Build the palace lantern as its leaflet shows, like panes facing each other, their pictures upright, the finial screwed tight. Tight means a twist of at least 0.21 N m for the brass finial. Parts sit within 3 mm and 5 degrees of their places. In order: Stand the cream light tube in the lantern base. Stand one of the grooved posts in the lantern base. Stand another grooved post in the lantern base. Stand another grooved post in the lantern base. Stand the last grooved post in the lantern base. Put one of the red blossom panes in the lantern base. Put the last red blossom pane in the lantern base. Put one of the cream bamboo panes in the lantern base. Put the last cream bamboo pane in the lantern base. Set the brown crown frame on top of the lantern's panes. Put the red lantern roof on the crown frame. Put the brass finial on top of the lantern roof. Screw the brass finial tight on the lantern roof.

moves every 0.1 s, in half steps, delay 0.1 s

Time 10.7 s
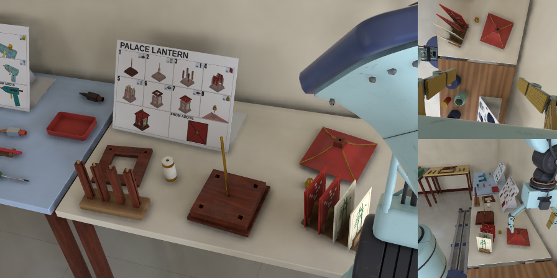C544 R612742534500600500534500594176e586566464

hold
B495500500
B483500500
B468499500
B456499500
B452499500
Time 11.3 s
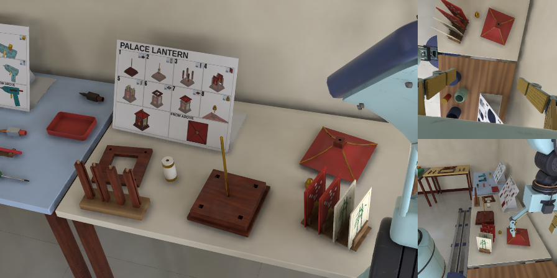C544 R621742531500600500534500594176e592566462

B456499501
B468499501
B485499500
hold
hold
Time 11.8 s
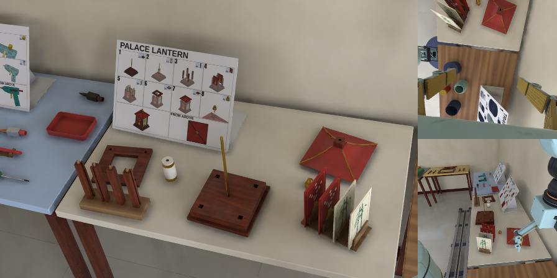C544 R637742526499600500534500594176e611566456

hold
hold
hold
R479506501500500500460
R456512504500500500460
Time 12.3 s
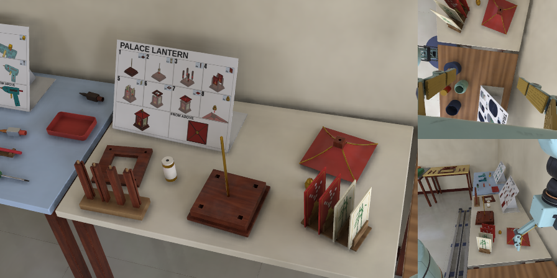C544 R636742526500600500534500594176e610566457

R426520507500500500460
R408524511500500500460
R394526514500500500460
R387526515501500501460
R387528518501500501460
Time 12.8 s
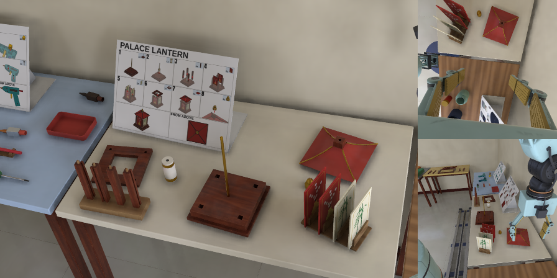C544 R613748528501600500534500594136e600567461

R388530519500498503460
R392528515500498503460
R397524511501500504460
R397524511501500504464
R395526515
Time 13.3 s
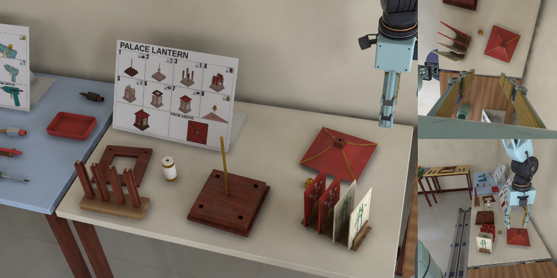C544 R585755532502600500534500594074e583571469

R391528517
R391528514
R389528512
R388526511
R388526508
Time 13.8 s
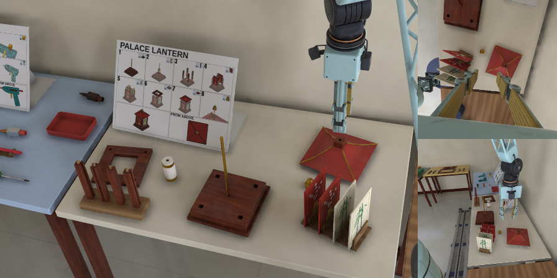C544 R556763535502600499534500594060e565576476

R390524510
R388524511
R388526514
R388526514
R388528514
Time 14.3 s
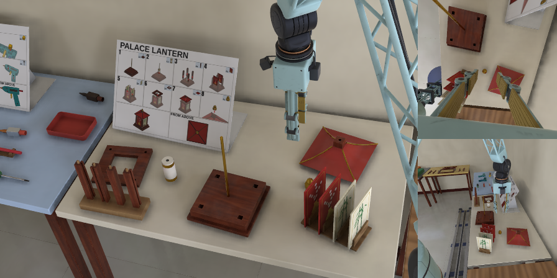C544 R526770538502600499534500594060e545583480

R387528515
R384530518
R388530519
R394532520
R396532517
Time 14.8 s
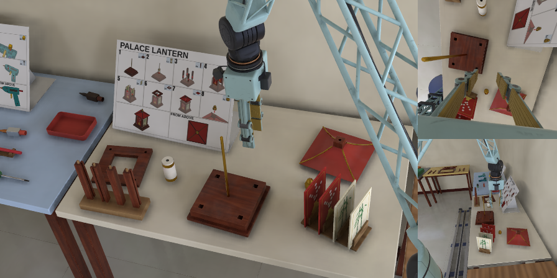C544 R496777542502600499533500594060e526594483

R395530515503500506500
R394526517
R392522518
R392522515
R397522511
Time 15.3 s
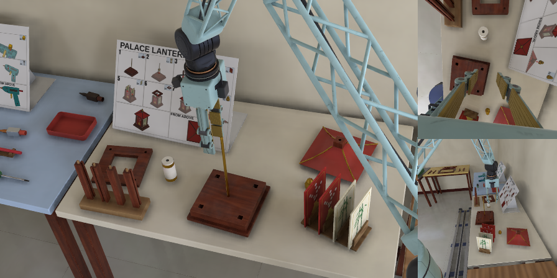C544 R468785545502600499534500594060e508606484

R397524514
R394526517
R398528515
R409528513
R438530507
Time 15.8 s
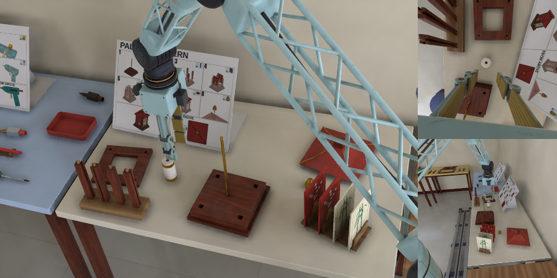C544 R441791548502600499534500594060e492621484

R467532504
R490520501
hold
hold
hold
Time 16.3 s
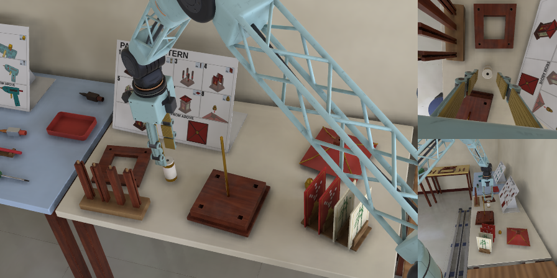C544 R434796548501600500534500594060e486628485

R501514501
R503526503
R503538503
R501538501
R500532500
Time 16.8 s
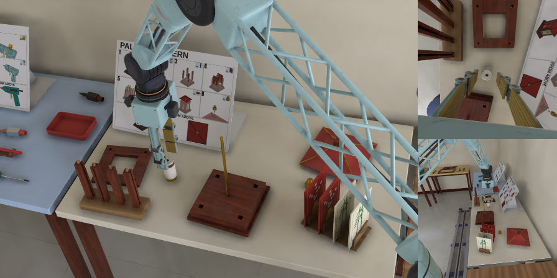C544 R435802549500600500533500594060e486631486

R500524500
R500510500
hold
hold
R499500501500500500460
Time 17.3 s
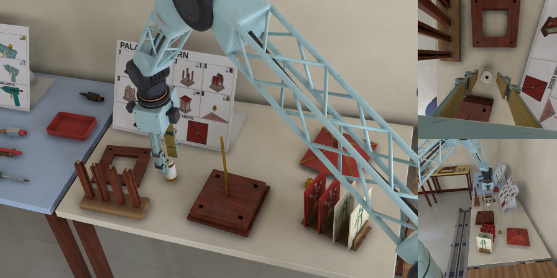C544 R435806549500600500533500594060e485634488

R499500501500500500460
R500500500500500500460
R501500499500500500460
R500500500500500500490
R500500500500500500490
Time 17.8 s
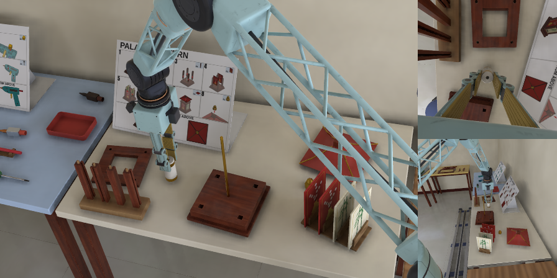C544 R435806549500600500533500594036e485634488

R500500500500500500490
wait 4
R500480500
R500456500
R506422497
R511404492
R526392483
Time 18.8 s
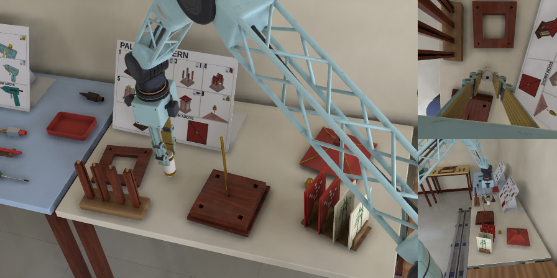C544 R435798549499600501533499594035e487627485

R539390477
R546396472
R549402470
R551410467
R554414461
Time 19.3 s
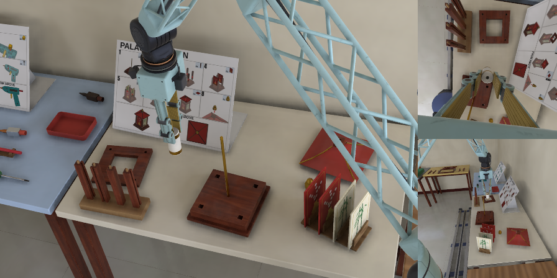C544 R445770543498600502534499594035e499603475

R560414456
R563414453
R563414453
R562416454
R562418454
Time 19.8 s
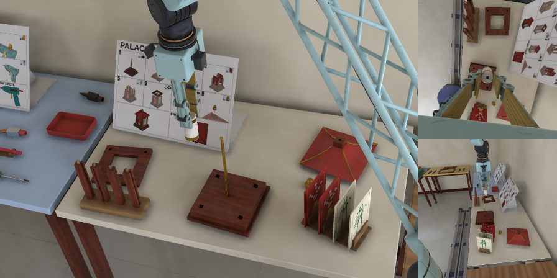C544 R460747532498600502533499594035e513582461

R562422454
R566430453
R566446456
R544486471
R516524488
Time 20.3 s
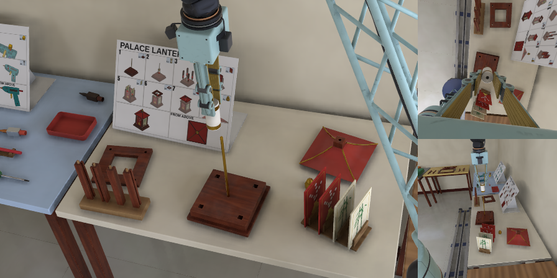C544 R477728520498600502533499594035e528565446

R499534499
R497518500
hold
hold
hold
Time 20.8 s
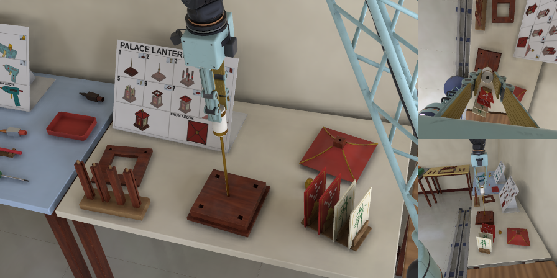C544 R479732518500600500533500594035e527567448

hold
R501514501
R501524504
R501526504
R501516501
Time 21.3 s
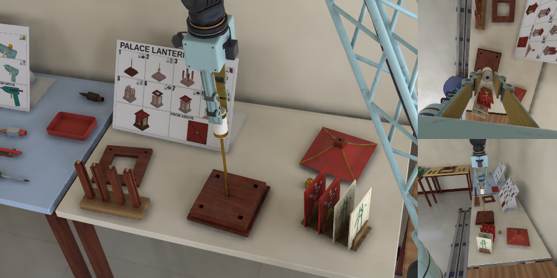C544 R479735519500600500533500594035e527568449

R501514501
R501514501
R501514501
R500512500
R500508500
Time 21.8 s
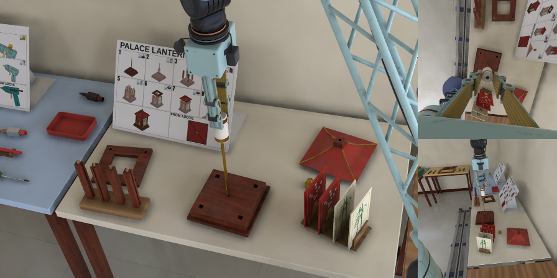C544 R479739519500600500533500594035e525570452

hold
hold
R499520501
R497544503
R499566501
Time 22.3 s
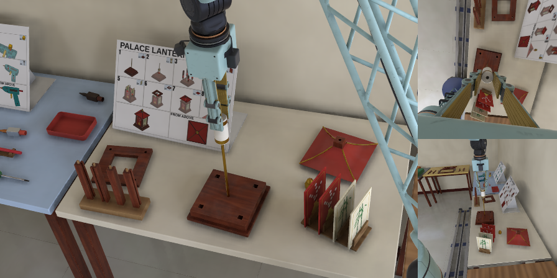C544 R479741519500600500533500594035e525571453

R501574501
R500582500
R497586500
R497588500
R499588501
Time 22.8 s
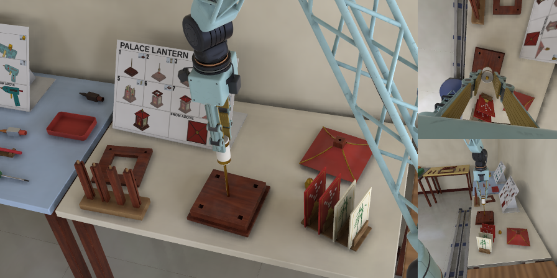C544 R479762519500600499534501594035e517581463

R500586503
R500584503
R500584503
R500582503
R500564503
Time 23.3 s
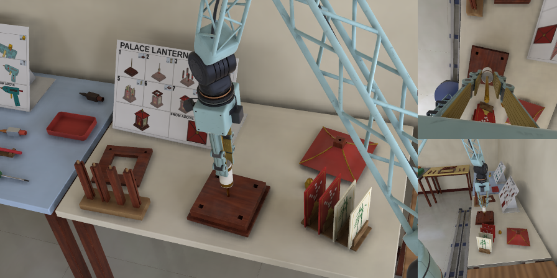C544 R479785519500600500533500594035e509595475

R500542503
R500528503
R497522503
R497512503
hold
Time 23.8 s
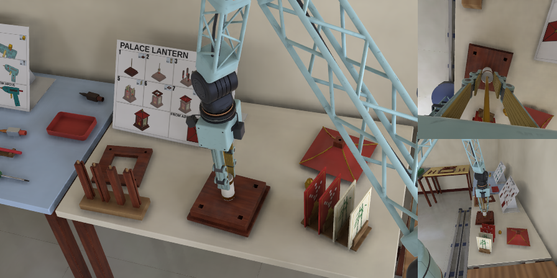C544 R479796519500600500534500594036e505604480

hold
R500508503500500500516
hold
hold
hold
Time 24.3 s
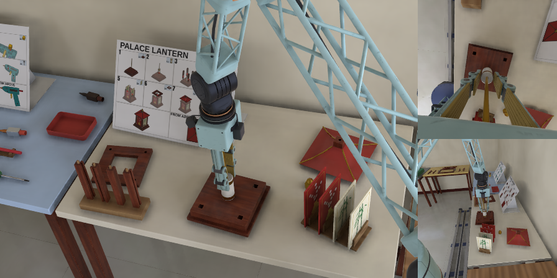C544 R479797519500600500534500594047e505604480

hold
hold
hold
hold
R500500500500500500503
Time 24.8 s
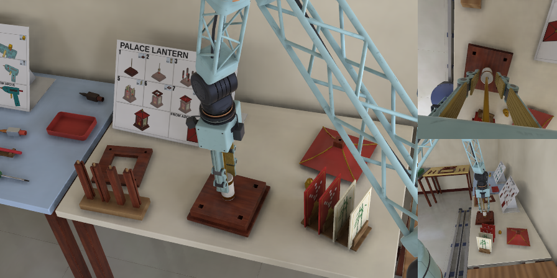C544 R479797519500600500534500594052e505605481

R500498500500500500490
R497480500
R487460501
R456454512
R420460524
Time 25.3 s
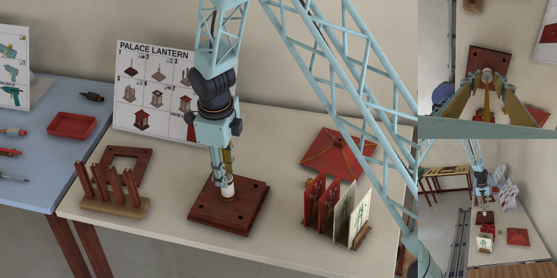C544 R477792520500600501534499594042e506602479

R402464520
R397460505499498499500
R397460497499496501500
R395464495500496503500
R394462491
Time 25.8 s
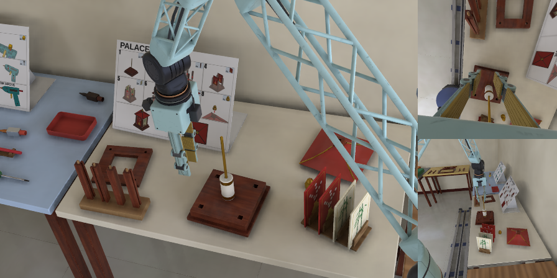C544 R451781522501600499532500595042e496601471

R393458487500498503500
R393456490500496503500
R394460491
R398470493
R410484496500498503500
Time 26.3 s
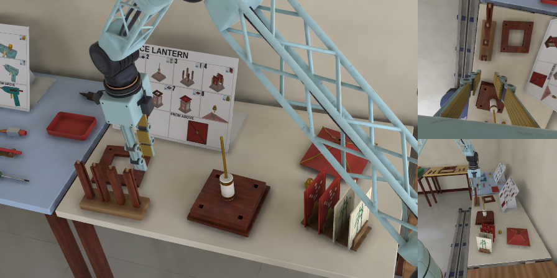C544 R423770519501600500530500595042e485603462

R442508498
R475528500
R496526499
hold
hold
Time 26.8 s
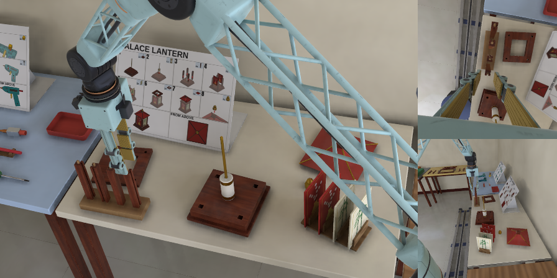C544 R412773518501600499529500596042e477610461

hold
R500516500
R499532501
R499546504500498500500
R497548506
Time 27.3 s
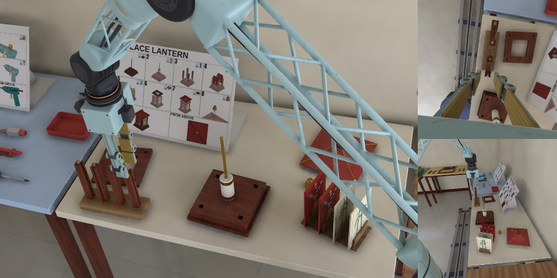C544 R412777519500600499529501596042e477611462

R499540504
R499530501501500501500
R500512500
hold
hold
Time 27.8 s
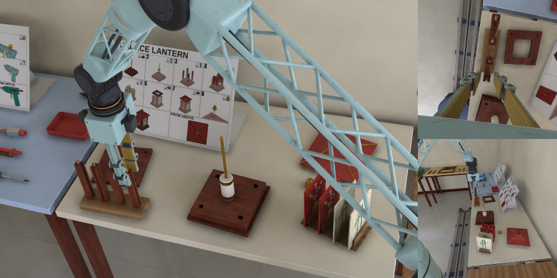C544 R412785519500600500528500596042e474617465

R500500500500500500460
R500500500500500500460
R500500500500500500460
R500500500500500500466
hold
